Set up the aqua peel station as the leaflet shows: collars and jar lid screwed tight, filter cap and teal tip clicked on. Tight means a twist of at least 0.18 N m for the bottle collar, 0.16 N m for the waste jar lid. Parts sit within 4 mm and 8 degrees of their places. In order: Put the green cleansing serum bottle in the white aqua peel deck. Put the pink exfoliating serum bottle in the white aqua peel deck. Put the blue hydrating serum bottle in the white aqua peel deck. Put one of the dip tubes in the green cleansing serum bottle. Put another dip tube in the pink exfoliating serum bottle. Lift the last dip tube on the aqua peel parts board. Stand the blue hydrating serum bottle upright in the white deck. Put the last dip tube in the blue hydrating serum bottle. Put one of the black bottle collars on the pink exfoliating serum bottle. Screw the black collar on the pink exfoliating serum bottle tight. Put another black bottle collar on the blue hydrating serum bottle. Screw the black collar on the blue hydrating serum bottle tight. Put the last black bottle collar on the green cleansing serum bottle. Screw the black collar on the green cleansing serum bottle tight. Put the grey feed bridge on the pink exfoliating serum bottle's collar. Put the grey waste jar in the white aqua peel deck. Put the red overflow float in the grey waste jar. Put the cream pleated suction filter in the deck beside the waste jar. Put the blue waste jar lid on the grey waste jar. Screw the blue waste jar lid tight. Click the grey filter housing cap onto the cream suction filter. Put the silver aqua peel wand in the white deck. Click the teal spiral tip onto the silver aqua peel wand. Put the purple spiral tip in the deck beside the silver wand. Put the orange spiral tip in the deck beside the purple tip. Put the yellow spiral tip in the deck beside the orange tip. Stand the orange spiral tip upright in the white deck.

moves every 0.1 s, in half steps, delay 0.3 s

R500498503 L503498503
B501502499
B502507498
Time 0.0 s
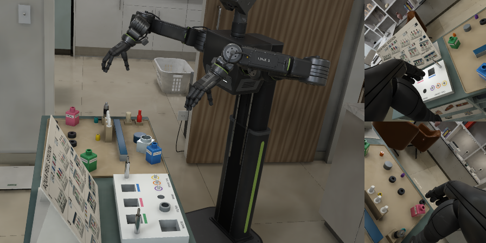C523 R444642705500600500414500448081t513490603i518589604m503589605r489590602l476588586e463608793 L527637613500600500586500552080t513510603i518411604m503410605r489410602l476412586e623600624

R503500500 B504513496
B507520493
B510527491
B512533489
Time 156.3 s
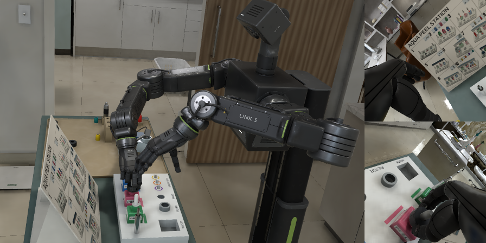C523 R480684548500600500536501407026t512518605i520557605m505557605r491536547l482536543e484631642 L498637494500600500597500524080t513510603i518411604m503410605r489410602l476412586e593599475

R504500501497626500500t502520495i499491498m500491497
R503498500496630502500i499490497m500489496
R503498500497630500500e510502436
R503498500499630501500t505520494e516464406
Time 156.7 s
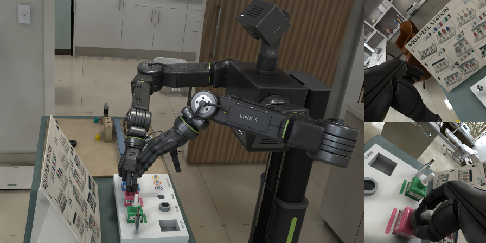C523 R480685549500600502472502404026t510519604i520557605m505557605r491536547l482536543e483627644 L498637494500600500597500524080t513510603i518411604m503410605r489410602l476412586e593599475

R504500501501630501500e524422381
R504500501501626501500t504516496i499492498m500492497e543388366
R503498503502596504500t501506499i499497499m500496499e545406392
R503498506502558504500t499499500i500499500m500499500e535438432
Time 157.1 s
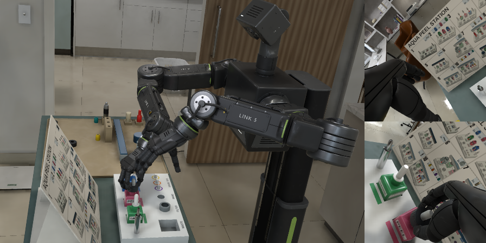C523 R480685548502600500412501452025t510519604i520556605m505557605r491536547l482536543e485623630 L498637494500600500597500524080t513510603i518411604m503410605r489410602l476412586e593599475

R503498506t500498500i500501500m500501500
R503498506501504499500t500498500i500501500m500501500
R503500506501464499500t501498500i500502500m500502500e483520531
R503498503501422499500t501495500i500506500m500505500r500500501l500500501e466532569
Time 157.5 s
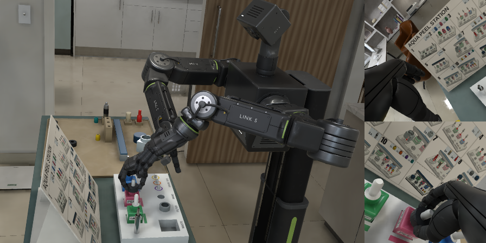C523 R480684548499600499400499502028t509517604i520557605m505559605r491536547l482536543e491610617 L498637493500600500597500524080t513510603i518411604m503410605r489410602l476412586e593599475

R503498503500392500500t502493500i500510500m500509500r500498503l500498502
R502496504500378500500t502495500m500509499r500497504l501498505e471498588
R502498504500374500500i499504500m500504500r500500504l500499503
R503498503500374500500t501500500r500500503l501498503e487480561
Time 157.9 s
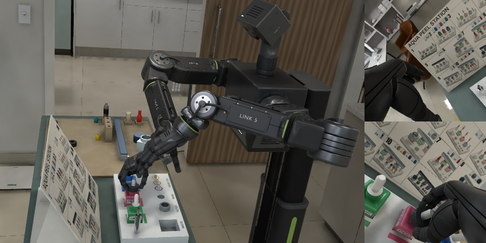C523 R480684548501600500403501475036t510514604i520562605m505563606r491536548l481536543e487613626 L498637494500600500597500524080t513510603i518411604m503410605r489410602l476412586e593599475

R501498501499384499500m500499500l501499502
R500498503497398500500m500499500r500500502l501499502
R496498502496406499500r500500502
R496494499496408499500l500500501e491562524
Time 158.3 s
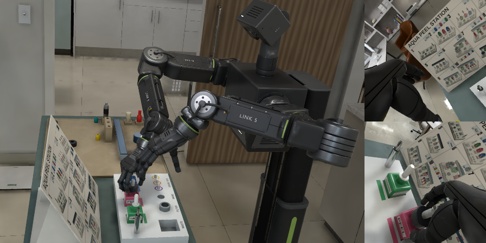C523 R481685549500600502446502416046t512510604i520568605m505569605r491534553l482533548e484610637 L498637494500600500597500524080t513510603i518411604m503410605r489410602l476412586e593599475

R499494499496406499500r500500501e491608519
R500496503497400497500
R502498504499388499500
R503498503499380499500e519562428
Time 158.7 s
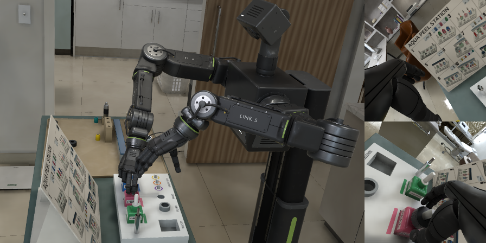C523 R480685548499600502501502400045t512511604i519568605m505568605r491534555l482532549e483617641 L498637494500600500597500524080t513510603i518411604m503410605r489410602l476412586e593599475

R504500501499374499500e529528397
R504498501497392497500t501506500i500495500m500494500e531500392
R501498501499428499500t501512500i500489500m500489500
R499496504500462500500t500512500i500488500m500488500
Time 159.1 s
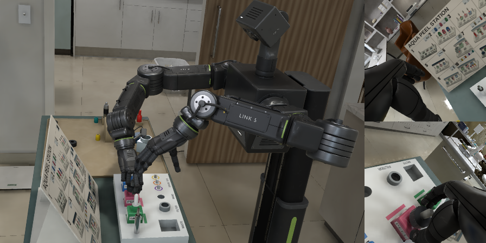C523 R480684548499600501563502423045t512511604i519568605m505568605r491534555l482532550e485629632 L498637494500600500597500524080t513510603i518411604m503410605r489410602l476412586e593599475

Rt500501500i500499500m500499500
Rt500505499i500499499m500499499
Rt501513496i500496498m500496497r500500498l500500498
R501498501501524501500t501517495i499492498m500493497l501500498
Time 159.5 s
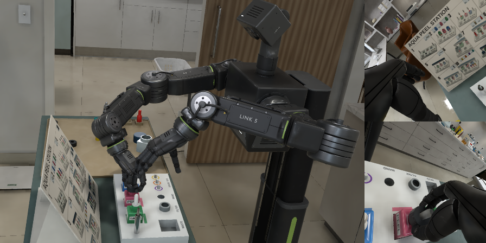C523 R480684548500600500589500455028t513518605i520559606m505559606r491534555l482532550e488629622 L498637494500600500597500524080t513510603i518411604m503410605r489410602l476412586e593599475

R501500501500564503500t501515496r500500498
R502498504499600501500t501516496i499489498m500490497r500500498l501501498e469478596
R502498504497618500500t502516496r500500498
R502498504496620499500r500500498l500500498e482432570 Le496496502
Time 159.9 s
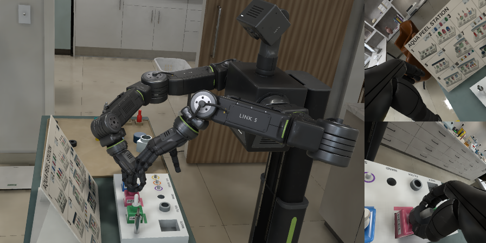C523 R479685548500600501586501449026t513521604i520560605m505559605r492534553l482532548e487628626 L498637494500600500597500524080t513510603i518411604m503410605r489410602l476412586e593599475

R504498501496612499500t503518495r500500498l500500498
R504498501497604500500
R504498501497592500500i498491498m500493498r500500498l500501498
R504500504497580497500e528398455
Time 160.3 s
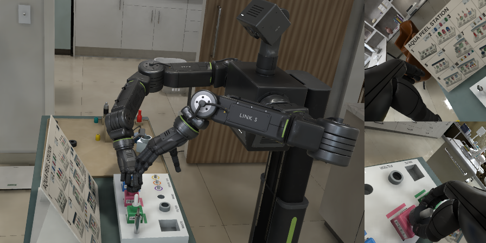C523 R479685548499600501535502406025t512520604i520559605m505558604r492534551l482533546e483618639 L498637494500600500597500524080t513510603i518411604m503410605r489410602l476412586e593599475

R504500504498572496500e511468483
R506500503499580499500t504518495r500501499l500501499e488544513
R500500503499598501500e482580511
R497498503497616503500
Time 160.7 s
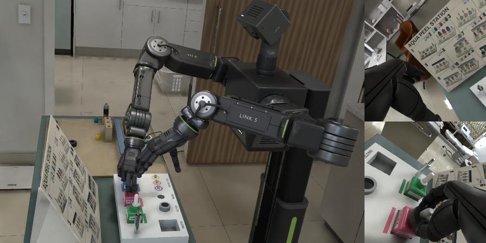C523 R480685548500600501481501402025t511520604i520558605m505558605r492534549l482534544e486600634 L498637494500600500597500524080t513510603i518411604m503410605r489410602l476412586e593599475

R499498501497626503500
R503498500499628501500t505518495r500501499
R503498500500628503500e528524410
R502498504501610501500e534496412
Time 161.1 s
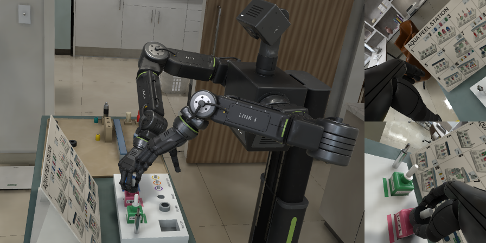C523 R479685549501600501429501429025t512520604i520559605m506558605r492535548l482535543e485611632 L498637494500600500597500524080t513510603i518411604m503410605r489410602l476412586e593599475

R502498504501570501500
hold
hold
hold
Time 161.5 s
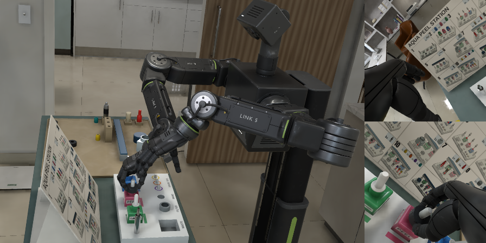C523 R480685548501600500400501492025t513520604i520559605m506558605r492536547l482535543e489612619 L498637494500600500597500524080t513510603i518411604m503410605r489410602l476412586e593598475

hold
hold
R501498501500504500500t502510498i499495499m500496499e505492491
R500498503500508500500t500501500i500499500m500499500e507488490
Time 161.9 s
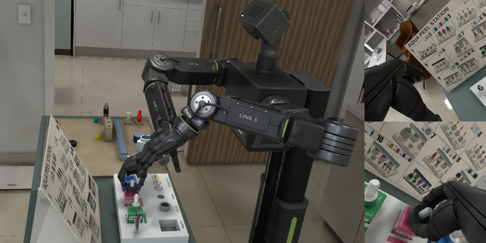C523 R480685549500600500400500500025t513520604i520559605m506558605r492536547l482535543e490612618 L498637494500600500597500524080t513510603i518411604m503410605r489410602l476412586e593598475

Rt500499500i500501500m500501500e507490490
R500498503500496500500t500499500i500502500m500502500
R503500503500458500500t501499500i500502500m500502500e480524536
R502500504500418500500t501498500i500503500m500503500
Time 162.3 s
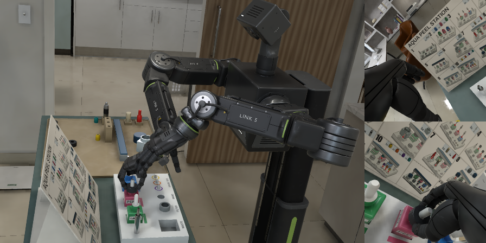C523 R480685548501600500400501503027t513519604i520559605m506558605r492536547l482535543e490610617 L498637494500600500597500524080t513510603i518411604m503410605r489410602l476412586e593599475

R502500504499390501500t500492500i500507500m500508500r500499502l500499502
R500498506499378501500r500497503l500498505
R502496504500374500500t499495500r500499505l500499503
R504496504499376499500r500499503l500500502
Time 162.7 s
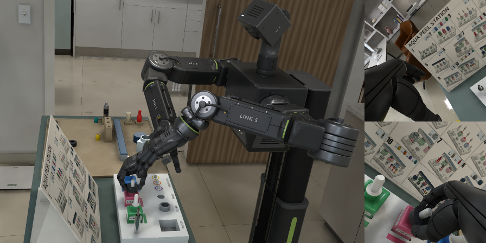C523 R479685548501600501404501474033t513517604i520563605m506562605r492536547l482535543e486612626 L498637494500600500597500524080t513510603i518411604m503410605r489410602l476412586e593598475

R503498503499384499500r500500502l500500501e495476541
R500498503496396499500r500500502
R497496500497404500500r500500502l500500501e495518520
R497494500497406500500l501500501e490582526
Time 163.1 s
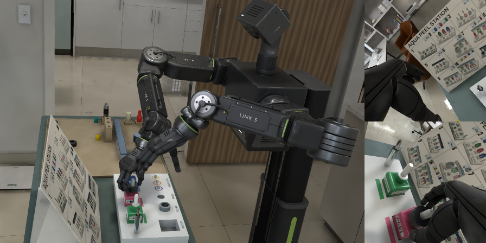C523 R480685549500600502447502415045t513510604i520568605m506568605r492534552l482533547e484610638 L498637494500600500597500524080t513510603i518411604m503410605r489410602l476412586e593599475

R499496501496404499500r500500502l501500503
R500498503497396497500
R501500501497386497500l500500501
R506500500499378499500e522554420
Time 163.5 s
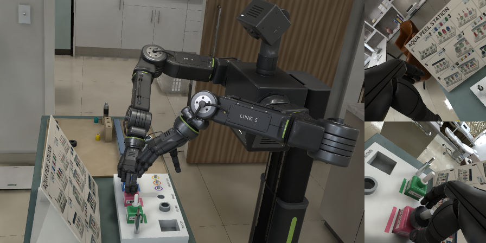C523 R479685548499600502504502400045t512510604i520568605m506568605r492534554l482533548e483619642 L498637494500600500597500524080t513510603i518411604m503410605r489410602l476412586e593599475

R506500500499374499500t500501500i500499500m500499500e532522394
R506498500499398499500t500507500i500493500m500494500e532498399
R504496501499434499500t500512500i500488500m500488500
Rt500512500i500488500m500488500
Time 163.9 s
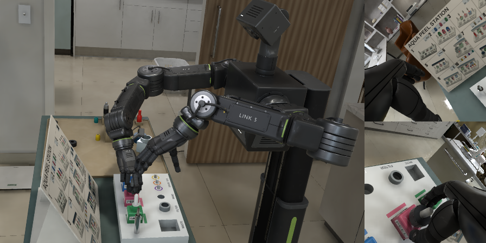C523 R479685549499600501566501425045t512510604i520568605m506568605r492534555l482533550e485630631 L498637494500600500597500524080t513510603i518411604m503410605r489410602l476412586e593599475

R503498506500488503500t500503500i500494500m500495500
Rt500502499i500498499m500500499
R503500503501500501500t501510497i499495498m500496498r500500499l500500499
R500500503500530500500t502518495i499492497m499493497r500500497l500500498
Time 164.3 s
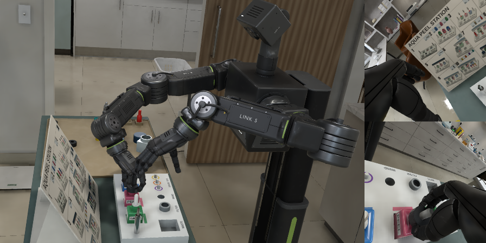C523 R480685548500600500589500455028t513518605i520558606m506558606r492534555l482533550e488629622 L498637494500600500597500524080t513510603i518411604m503410605r489410602l476412586e593599475

R500500503500572500500t502521494i498490497m499491497e475490569
R499498504499606501500t502519495r500500498l501500498
R502498504499622501500r500500498l501501498e473450589
R502498504497620500500r500500498
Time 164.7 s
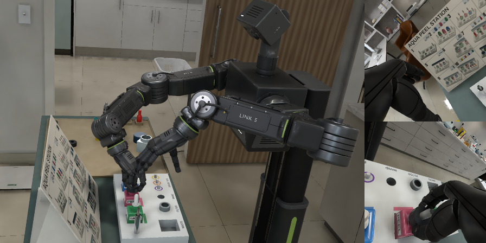C523 R480685548500600500585501448026t513519604i520558605m505558605r492534553l482533548e486629627 L498637494500600500597500524080t513510603i518411604m503410605r489410602l476412586e593599475

R503498503496610499500t501519495i499490498r500500498l500500498e496398529
R504498501496600499500
R503498503497590497500r500500498l500500498e520386469
R506498505499582499500e513440480
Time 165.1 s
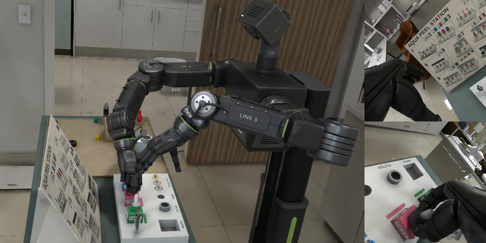C523 R479685548498600502531502405026t513519604i520558605m505557605r492534551l483534546e483617639 L498637494500600500597500524080t513510603i518411604m503410605r489410602l476412586e593599475

R504498504499578499500e499506501
R503498503497592500500r499501499l500501499
R499498501497608500500
R499498501497622503500
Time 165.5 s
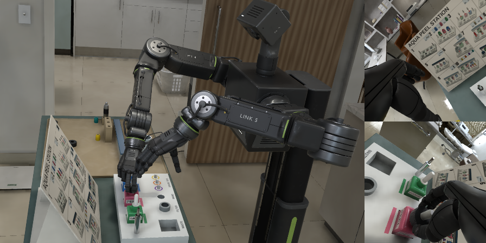C523 R480685549500600502478502402025t511519604i520557605m505558605r492534549l482534544e485604636 L499637493500600500597500524080t513510603i518411604m503410605r489410602l476412586e593599475

R499498499499626501500e514532431
R499498499500628503500t503518495r500501499e519544423
R501500501501626501500t503516496i499492498m500492498e533520405
R503500506501598501500t501507499i499497499m500497499e534494418
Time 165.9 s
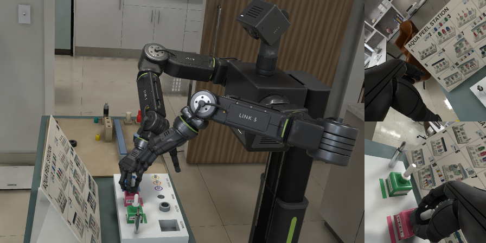C523 R480685549501600500424501435025t511519604i520557605m505558605r491535548l482535543e485611631 L498637494500600500597500524080t513510603i518411604m503410605r489410602l476412586e593599475

R503500506501560501500t500499500i500501500m500501500r500499501
Re516486471
R502498504501506501500t501499500i500502500m500502500
R502498504500468500500t501498500i500503500m500502500e486514528
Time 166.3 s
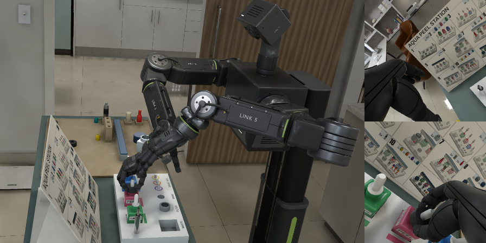C523 R479685548500600500400500496027t511518604i520557605m505558605r491535547l482535543e490612618 L498637494500600500597500524080t513510603i518411604m503410605r489410602l476412586e593599475

R503498503500426500500t501496500i500505500m500504500e469526567
R502500504500394500500t501493500i500509500m500507500r500500503l500499503
R502498504500380500500t501495500i500507500r500499503
R503498506500374500500m500504500r500499503e478488580
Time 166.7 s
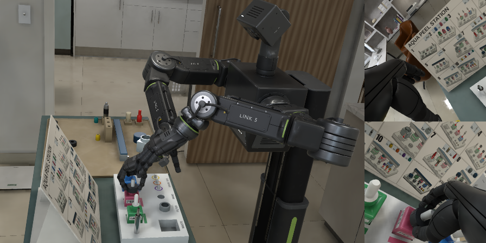C523 R480685548500600500400500492032t511516604i520560605m505561605r492534548l482535543e488612621 L498637494500600500597500524080t513510603i518411604m503410605r489410602l476412586e593599475

R504498504499374499500r500499503l501498503
R503498503499384499500r500500502l501499503
R500496503497396500500r500500502
R499494501497404500500
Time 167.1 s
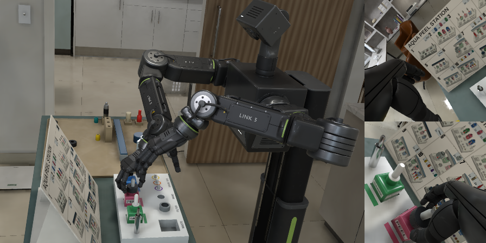C523 R480685549500600502430501429044t512511604i520568605m505567605r492533552l482534546e484611635 L498637494500600500597500524080t513510603i518411604m503410605r489410602l476412586e593599475

R499494499496408499500r500500501l500500501e493554523
R499496499496406499500r500501501e493606523
R499498501497400497500l500500501
R499498504497390497500
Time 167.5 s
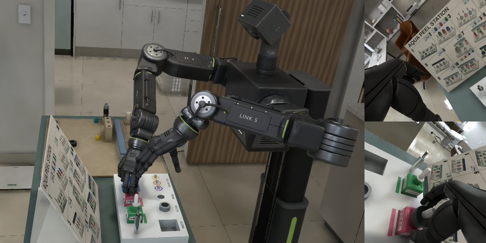C523 R480685549499600502486502401045t512510604i520568605m505568605r492533554l482533549e483611640 L498637494500600500597500524080t513510603i518411604m503410605r489410602l476412586e593599475

R502498504497380497500e518564430
R504498501499374499500e528530398
R507496501499390499500t500506500i500495500m501495500e531502395
R507496501499424499500t500511500i500489500m501490500
